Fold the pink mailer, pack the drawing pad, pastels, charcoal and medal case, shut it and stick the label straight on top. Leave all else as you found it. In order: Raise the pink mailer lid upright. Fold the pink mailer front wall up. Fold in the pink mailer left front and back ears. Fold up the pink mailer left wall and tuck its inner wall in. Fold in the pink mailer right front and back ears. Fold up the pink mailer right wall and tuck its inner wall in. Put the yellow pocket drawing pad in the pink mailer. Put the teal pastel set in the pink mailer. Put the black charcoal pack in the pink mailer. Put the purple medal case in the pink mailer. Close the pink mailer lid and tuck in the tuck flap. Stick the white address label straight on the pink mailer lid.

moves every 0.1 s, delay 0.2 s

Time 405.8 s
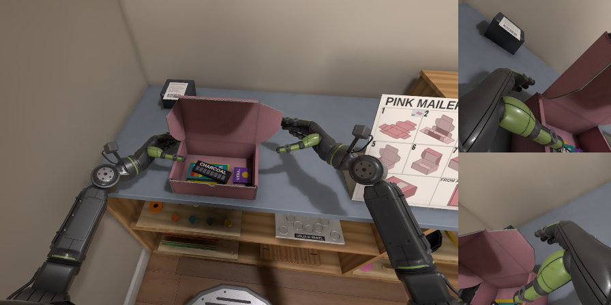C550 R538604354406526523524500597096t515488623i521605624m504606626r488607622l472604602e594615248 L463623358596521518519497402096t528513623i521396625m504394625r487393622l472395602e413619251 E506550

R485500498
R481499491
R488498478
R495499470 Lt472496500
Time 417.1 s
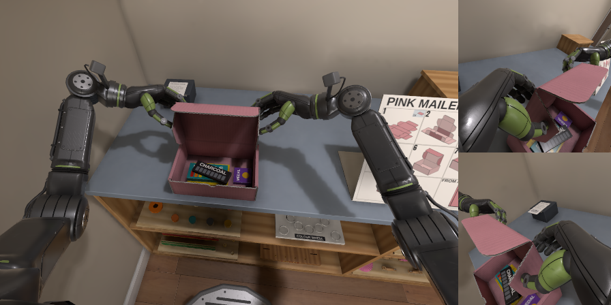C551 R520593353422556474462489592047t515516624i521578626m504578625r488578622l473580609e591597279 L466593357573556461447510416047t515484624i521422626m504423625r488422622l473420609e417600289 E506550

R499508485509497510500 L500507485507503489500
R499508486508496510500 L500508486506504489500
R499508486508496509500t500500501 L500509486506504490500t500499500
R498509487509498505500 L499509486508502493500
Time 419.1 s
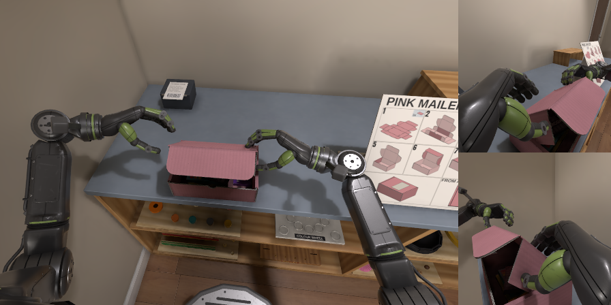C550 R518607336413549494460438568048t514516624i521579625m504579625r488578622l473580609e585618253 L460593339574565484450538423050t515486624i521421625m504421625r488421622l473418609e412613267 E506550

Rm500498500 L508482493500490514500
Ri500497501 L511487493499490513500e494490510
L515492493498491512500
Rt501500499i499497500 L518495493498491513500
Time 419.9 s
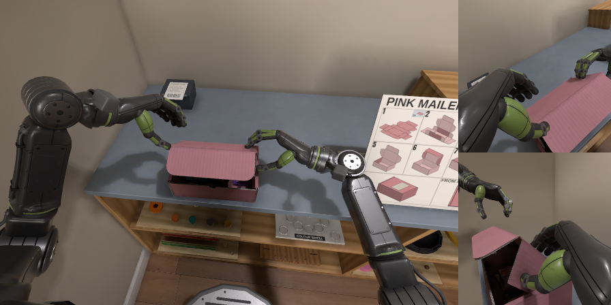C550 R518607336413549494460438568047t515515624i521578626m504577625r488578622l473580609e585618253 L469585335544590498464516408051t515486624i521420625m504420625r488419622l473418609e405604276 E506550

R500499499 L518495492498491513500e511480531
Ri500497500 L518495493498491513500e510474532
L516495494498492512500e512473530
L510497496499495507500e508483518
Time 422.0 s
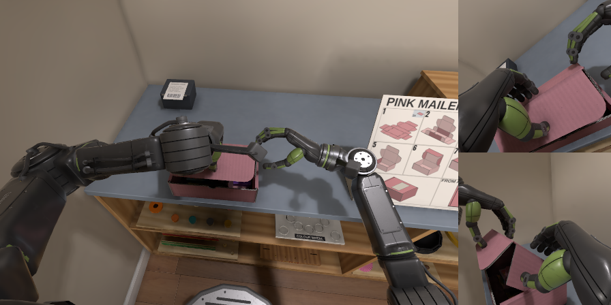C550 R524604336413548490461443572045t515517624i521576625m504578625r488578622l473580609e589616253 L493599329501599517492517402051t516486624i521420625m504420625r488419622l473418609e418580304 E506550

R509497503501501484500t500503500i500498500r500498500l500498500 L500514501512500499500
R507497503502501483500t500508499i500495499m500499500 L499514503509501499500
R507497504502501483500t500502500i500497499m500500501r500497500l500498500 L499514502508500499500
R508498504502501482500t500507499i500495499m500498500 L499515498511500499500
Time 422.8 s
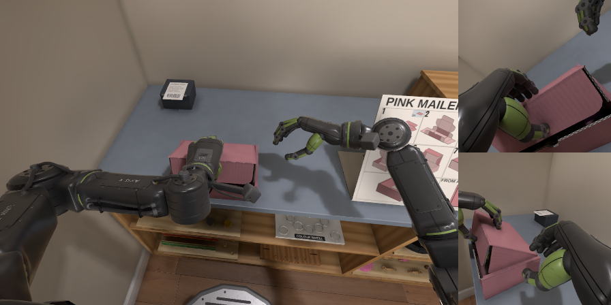C550 R537602339439579492444464575034t515524624i521571625m504576625r488574622l472576609e603603260 L492609330503590543492543410054t515489624i521420625m504420625r488419622l473418609e413588297 E506550

R507499504502501482500t500498501i500501500m500499500r500498500l500498500 L498503492486500501500t500506500i499492500m499492500r500494500l500494500
R507499503502501482500t500504500i500497500m500498500 L498503492483500502500
R505498502501501487500t500497501i500501500m500496500 L499503491485500502500t500507499i499493499m500493499r500494500l500496499
L498504490487500501500t500504500i500495500l500497499
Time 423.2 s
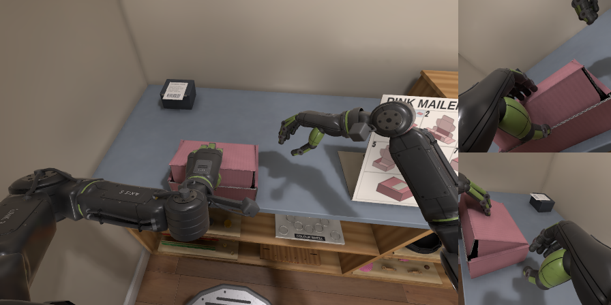C550 R541603341462592496438478575029t515527624i521569625m504574625r488572622l472573609e606596266 L492612327504591540492541409064t515491625i521412626m504412625r488414622l473413609e413590296 E506550

R500499499500500498500 L498505489489500501500t500506500i500493500m500494500r500494499l500495498
R499499499t500498500 L499506489490500501500m500497500r500495499
L499507489490500501500t500504500i500498500m500499500r500496500l500497499
L499508490492500501500i500501500e500501500
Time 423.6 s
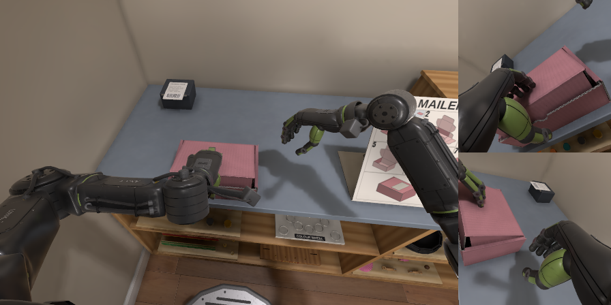C550 R543603342473596497436485575030t515525625i521570625m504570625r488571622l472573609e607593268 L492614322502598521492521403082t515498624i521402625m504401624r487407622l473408608e414590296 E506550

L499509493494500500500i500502500m500504501l500498500e499501499
L499508496i500504500m501505501e498502498
L499505498m501506501
Lm500506501
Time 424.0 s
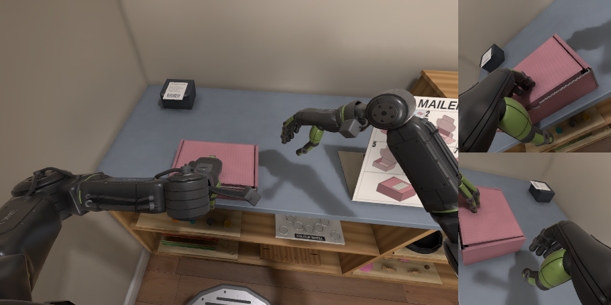C550 R543602342474596497436485575032t515524624i521570625m504570625r488571622l472573609e607593269 L491618318501600509491509401088t515502624i521401625m504398624r487403622l473404606e414590296 E506550

Lm500507501l499498499
Lm500507501
Lm500508501
Lm500508501
Lm500508501
Lm500508501
hold
R499499499 Lm500508500
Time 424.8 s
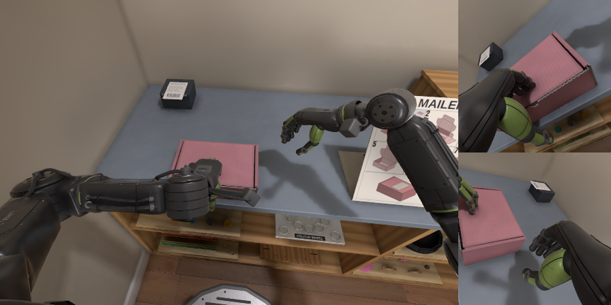C550 R543602342474596497436485575032t515524624i521570625m504570625r488571622l472573609e607593269 L491619318501600510492510401084t515502624i521404625m504403625r487403622l473406607e414590296 E506550

R498498499
hold
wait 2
L500482507t500497501i500504501m500503501r500505500l500501501
L502464517499501500500t501487501i500509501m500505500r500507500l500503501
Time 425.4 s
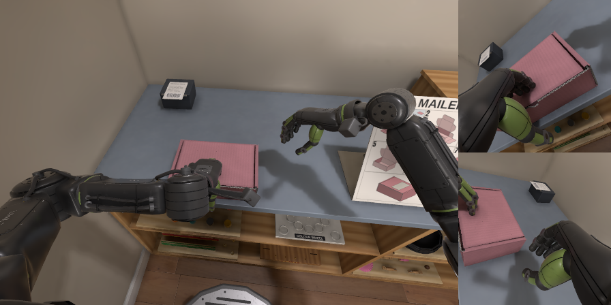C550 R543602342474596497436485575032t515524624i521570625m504570625r488571622l472573609e607593269 L491619318501600510492510401083t515502624i521404625m504405625r487403622l473406607e414590296 E506550

L506469531503502499500t501474500i500515501m500505500r500505500
L509484542508502499500t501472498i500515500m500507499r500503500e502486509
L510494547511502499500t500506499i500499500m500501500e501491505
L511499548512503498500m500499500r500502500l500501501e501496503
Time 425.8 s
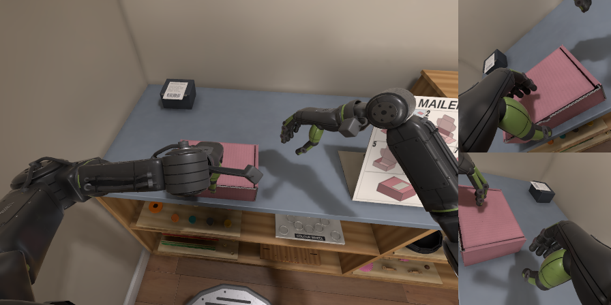C550 R543602342474596497436485575032t515524624i521570625m504570625r488571622l472573609e607593269 L493609326501599510490511401062t516489626i521413626m504410625r487409622l473408608e416586300 E506550

L511501548513503497500e502498502
L510500549513503498500t499504499i500499499m500501500r500502500l500502501
R500499499 L510499549513503498500m500501500
L511500548513503497500i500498500r500502500l499501500
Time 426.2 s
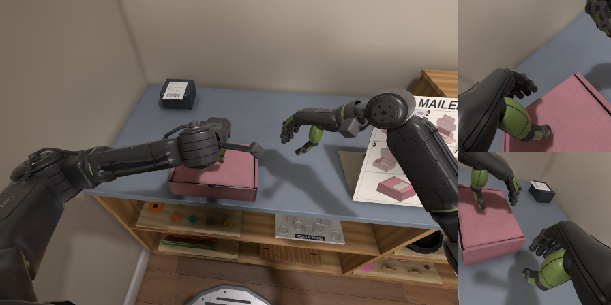C550 R543602342474596497436485575032t515524624i521570625m504570625r488571622l472573609e607593269 L498608347504596526487527405065t516493625i521413626m504412625r487411622l473410609e417583302 E506550

L509501548513502497500t500499500i500501500m500501500r500501500e510501504
L504502547514502498500t500498500i500501500r500501500l500501500e508500503
L489502542514501498500t500494500i500504500m500501500r500501500
L473503536514500498500t500499500i501500500l500501500
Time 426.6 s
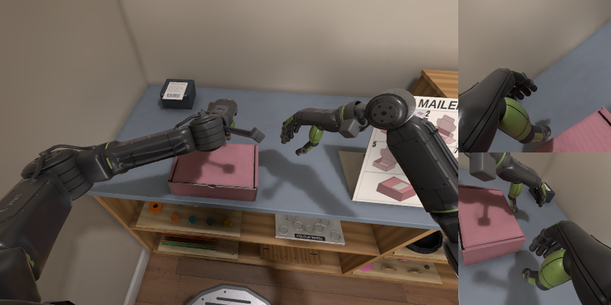C550 R543602342474596497436485575032t515524624i521570625m504570625r488571622l472573609e607593269 L502608370508590543484544411065t515493624i521412625m504413625r488413622l473412609e421583304 E506550

L460504527513499498500i500501500m500501500r500501500
L452504519512497498500i500501500m500502500r500501500e474506484
L450505514511497498500e474506482
L451505514510497498500t500499500m500501500r500501500l500501500e477507482
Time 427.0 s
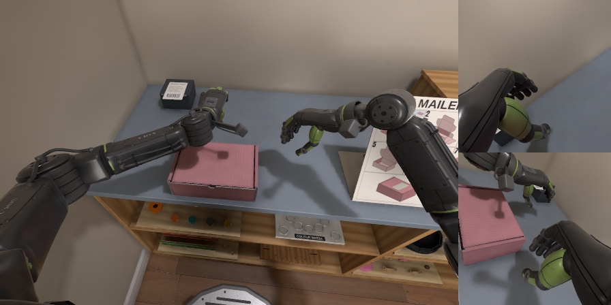C551 R543602342474596497436485575032t515524624i521570625m504570625r488571622l472573609e607593268 L492610387510580559485560422061t515490624i521415625m504414625r488414622l473413609e416585300 E506550

L451504515510497498500t500499500e481507483
L451503515510497499500t500498500r500501500e484507483
L452503514510496499500t500499500i500501500m500501500e488508484
L452504514511496498500t500499500m500501500r500501500e492509486
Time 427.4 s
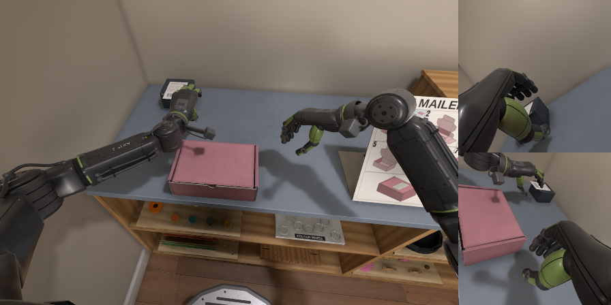C551 R543602342474596497436485575032t515524624i521570625m504570625r488571622l472573609e607593269 L471611394509569572491572431060t515490624i521416625m504416625r488415622l473414609e406587293 E506550

L451504514511497498500i500501500m500501500
L454503513509497499500
L472502507506498499500
hold
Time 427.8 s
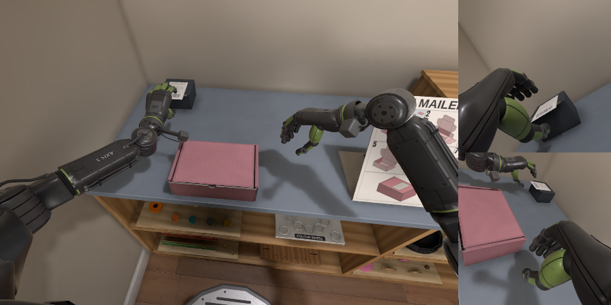C551 R543602342474596497436485575032t515524624i521570625m504570625r488571622l472573609e607593269 L449613401507557582495582443058t515489624i521417625m504416625r488416622l473414609e402591286 E506550

hold
L501498499
hold
L500500502499500500500t500499500r500503500l500503500
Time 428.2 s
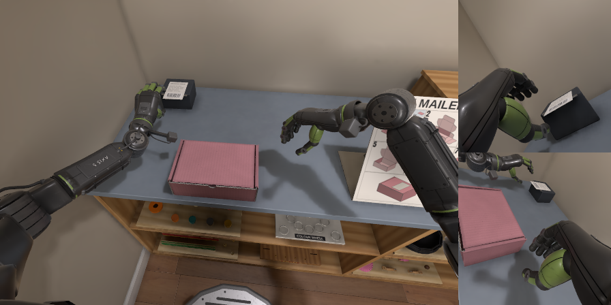C551 R543602342474596497436485575032t515524624i521570625m504570625r488571622l472573609e607593269 L442614403506553585497585447057t515489624i521417625m504417625r488416622l473414609e402592285 E506550

L498508518495500501500t500495500i500503500m500501500
L497515533492499501500i500505500m500505500r500504500l500504500
L502513532497499500500i500505500r500503500l500503500
L508507521504500500500t500498500i500501500m500501500r500505500l500505500
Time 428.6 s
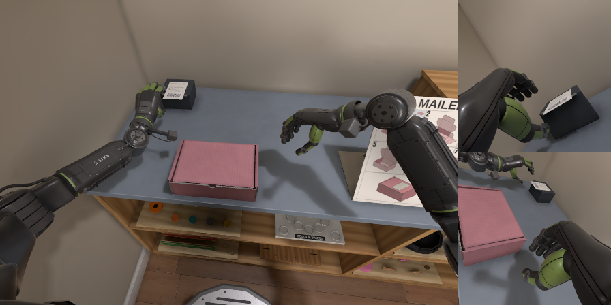C550 R543602342474596497436485575032t515524624i521570625m504570625r488571622l472573609e607593269 L441616407505556583497583445055t515488624i521418625m504417625r488418622l473417609e404592287 E506550

L513504512507500500500t500493500i500503500m500501500
L515501508508500499500t500499500i500501500
L510499504t500495500i500505500m500503500
L504498500502500500500t500499500i500501500m500501500
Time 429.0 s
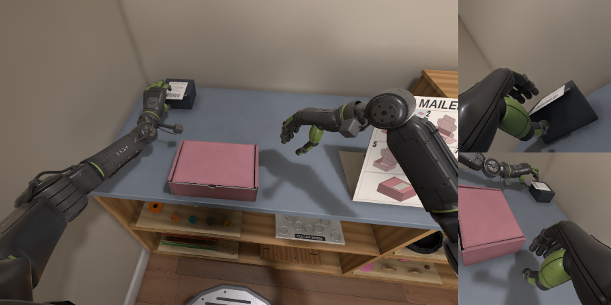C551 R543602342474596497436485575032t515524624i521570625m504570625r488571622l472573609e607593268 L443620417505554584497584446046t515483624i521422625m504420625r488424622l473422609e417593295 E506550

Lt500493499i500504499m500502499
L500499499t500499500i500502500m500501500r500505500l500505500
Lt500496500i500504500m500502500
Li500504501m500504501r500505500l500504500
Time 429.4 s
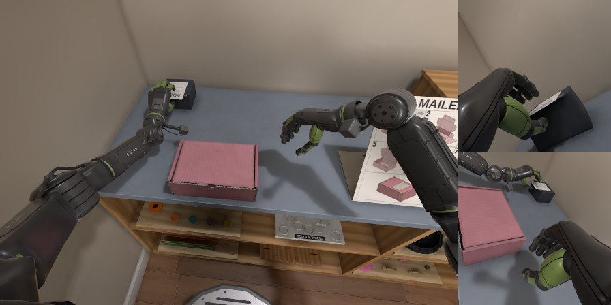C551 R543602342474596497436485575032t515524624i521570625m504570625r488571622l472573609e607593268 L446620419505550587497587450039t515478624i521426625m504423625r488424622l473422609e421593297 E506550

Li500505500m500505500r500505500l500505500
Lt500497500i500505500m500505500r500505500
Li500506500m500505500r500506500l500505500
Lt500497500i500505500m500505500r500506500l500505500
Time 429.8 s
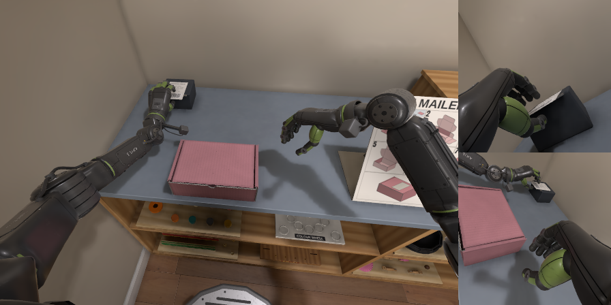C551 R543602342474596497436485575032t515524624i521570625m504570625r488571622l472573609e607593268 L446620419505550587497587450031t515475624i521431626m504427625r488431622l473428609e421593297 E506550

Lt500497500i500506500m500505500r500506500l500505500
Lt500497500i500506500m500505500r500506500l500505500
Lt500497500i500506500m500505500r500506500l500505500
Lt500496500i500506500m500505500r500506500l500505500
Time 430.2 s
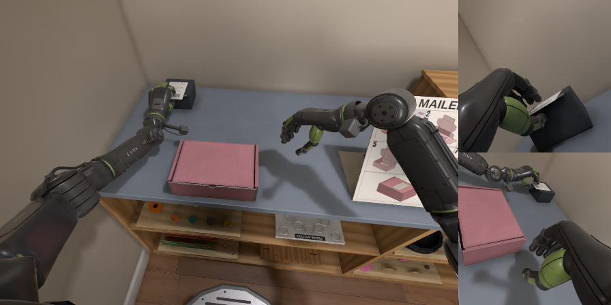C551 R543602342474596497436485575032t515524624i521570625m504570625r488571622l472573609e607593268 L446620419505550587497587450021t515472624i521438626m504433625r488438622l473435609e421593297 E506550

Li500506500m500505500r500506500l500505500
Lt500496500i500506500m500505500r500505500l500505500
Lt499496500m500505500l500505500
Lt499496500i500503499m500505500l500504500
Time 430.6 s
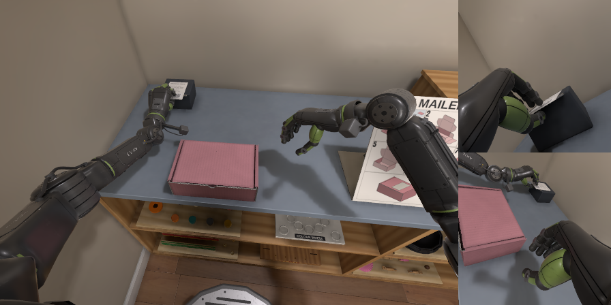C551 R543602342474596497436485575032t515524624i521570625m504570625r488571622l472573609e607593268 L446620419505550586497587450010t516468624i521445626m504440625r488446622l473441609e421593297 E506550

Lt500499500m500505500
L500498498t500498500i500504499m500501500r500504500l500504500
L500492497t501493498i500507498m500500499l500504500
L499484495t501487496i499510497m500501498
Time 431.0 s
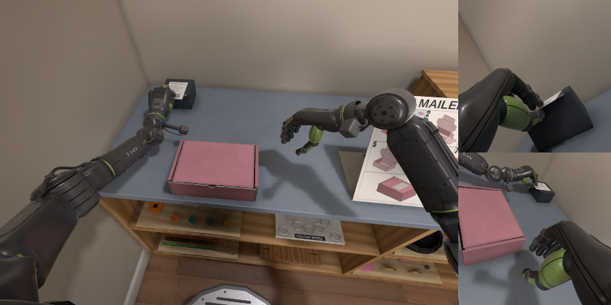C551 R543602342474596497436485575032t515524624i521570625m504570625r488571622l472573609e607593269 L446620419505550587497587450003t515465625i521448626m504446626r488449622l473447609e421593297 E506550

L499475492t501486495i499509496m500502498r501504498e484498493
L500467488e479498490
L502460483502500500500i499509497m500504499r500502499e477497489
L504459478503499500500e476496488
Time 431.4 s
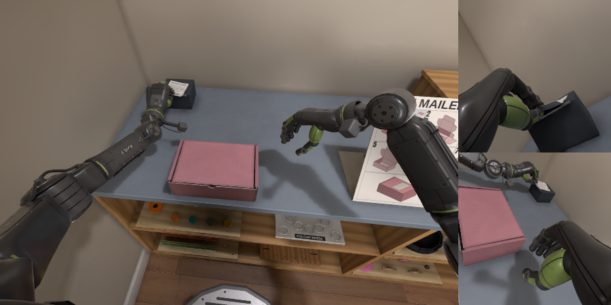C551 R543602342474596497436485575032t515524624i521570625m504570625r488571622l472573609e607593268 L446614417505550586497587450000t515461623i521451625m504446624r488453622l473451609e416593295 E506550

L511467470502498500500e478496487
L520479463500497500500e483499487
L525489458498496501500e489502489
L526494457498496501500e495505491
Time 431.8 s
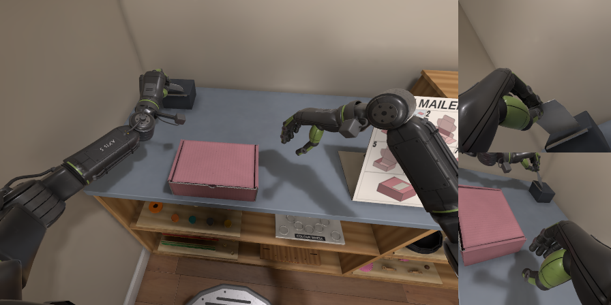C551 R543602342474596497436485575032t515524624i521570625m504570625r488571622l472573609e607593268 L448598408504548588498588452000t515461623i521451625m504447625r488455621l473451609e406591289 E506550

L527496458498496500500e500508493
L527496459498495500500e505510495
L528496458498495501500e509512497
L528496458498496501500e512513498
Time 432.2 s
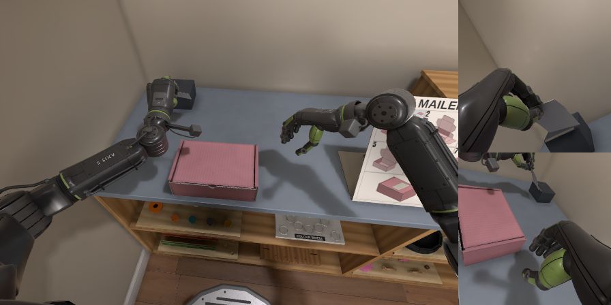C550 R543602342474596497436485575032t515524624i521570625m504570625r488571622l472573609e607593269 L459595390498550587501587450000t515461623i521451625m504447625r488455621l473451609e402593285 E506550

L528496458498496500500e516515498
L528495458498496500500e520516499
L527497458e521517498
L527500457e519517495
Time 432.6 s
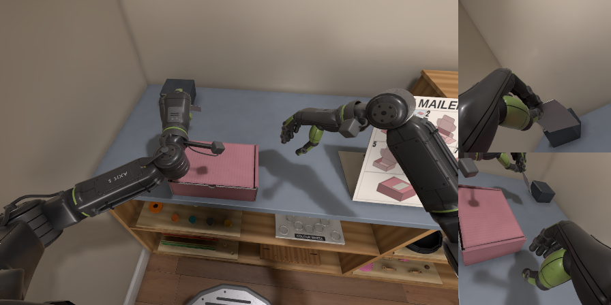C550 R543602342474596497436485575032t515524624i521570625m504570625r488571622l472573609e607593269 L471594371492553584503585447000t515461623i521451625m504447625r488455621l473451609e407599283 E506550

L525503456502503500500e511515490
L522507456504508499500e502512485
L520512457506512498500t502489497m500504498e493510481
L518513460506513498500e489506481
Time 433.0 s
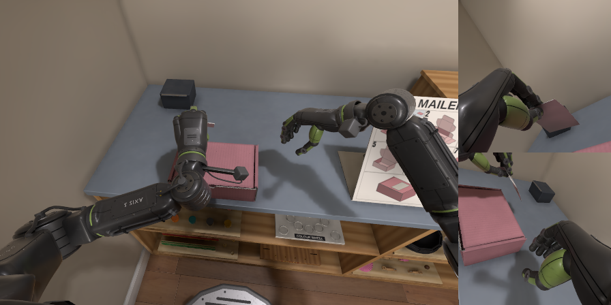C550 R543602342474596497436485575032t515524624i521570625m504570625r488571622l472573609e607593269 L483594352492554584503584446000t515461623i521451625m504447625r488455621l473451609e413606281 E506550

L511508475504509499500e492502488
hold
hold
hold
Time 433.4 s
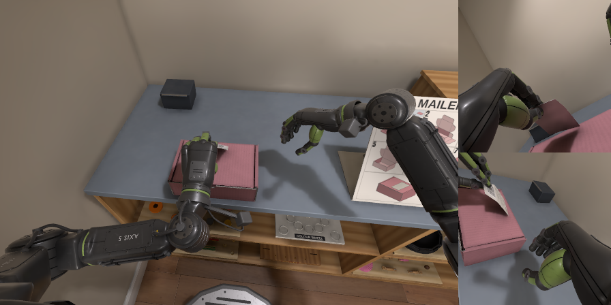C550 R543602342474596497436485575032t515524624i521570625m504570625r488571622l472573609e607593269 L491599337507547588496588453000t515460624i521451625m504447625r488455621l473451609e410608274 E506550

L500499499
hold
hold
L499499499m501505497
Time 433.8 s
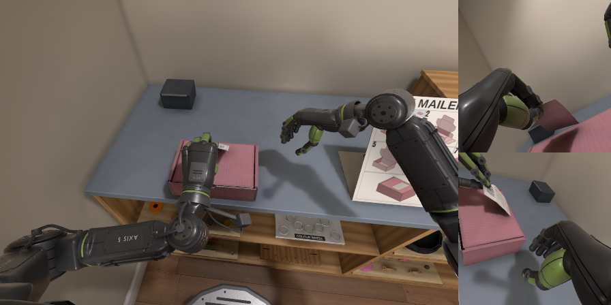C550 R543602342474596497436485575032t515524624i521570625m504570625r488571622l472573609e607593269 L491599337508547588496588453000t515460624i521451625m504447625r488455621l473451609e410608273 E506550

hold
hold
hold
R476501503501497495500t500503499r500496500l500496500 L498501499500498492500
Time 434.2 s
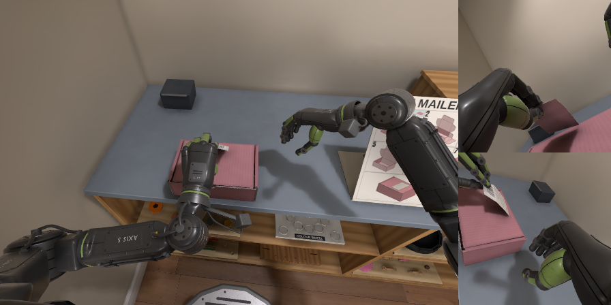C550 R543602342474596497436485575032t515524624i521570625m504570625r488571622l472573609e607593269 L491599337508547588496588453000t515461624i521451625m504448624r488455621l473451609e410608273 E506550

R453504506502494491500t501509499i500497500m500498500r500494500l500494500 L497503499499496486500
R444505507503494489500t500504500i500496500m500496500 L497506500499497490500
R445504507503494488500t500508500i500490500m500490500r500495500l500495500 L497508499500499496500
R446503507503493488500t500501500i500498500m500499500r500497500l500497500 L499510495
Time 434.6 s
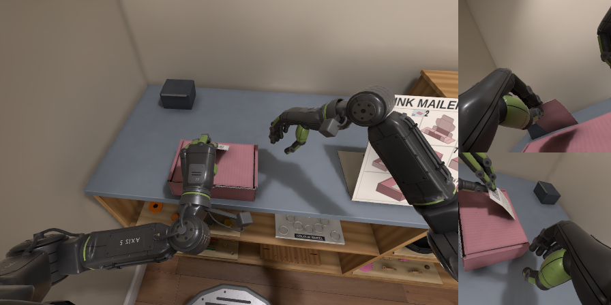C550 R533604344480598497432489572027t515527624i521569625m504569625r488567622l472569609e601593276 L490600337510547588507588452000t515461624i521451625m504448624r488455621l473451609e411610272 E506550

R450503506502494489500t501510497i500495498m500498499r500496500l500496500 L499512491
R470501503502497494500t500502500i500496500m500496500r500496500l500496500 L499514490502500500500
R490499500501499498500t499500501i500497501m500496501 L499516489504499500500
Rt499498502i500498501m500496501 L500516490505499500500e500503494
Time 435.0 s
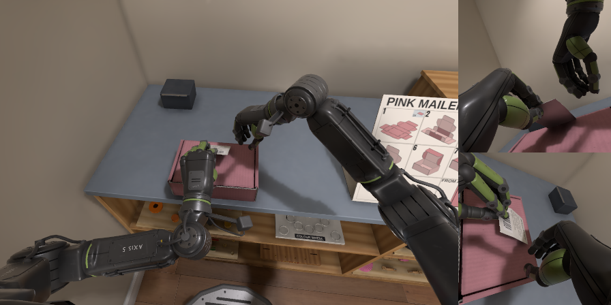C550 R511606347498600499424499565015t516534623i521563625m504564625r488562622l472564609e584589289 L490604335511547588511587452000t515461624i521451625m504448624r488455621l473451609e411612268 E506550

Rt500504499i500498499m500499499 L501515492505499500500
Rt501513496i500493498m500496498 L500513495504499500500
R498500500t500500501i500500501m500499500 L500511496504500500500
R487505501t499496502i500502501m500500501 L500507497
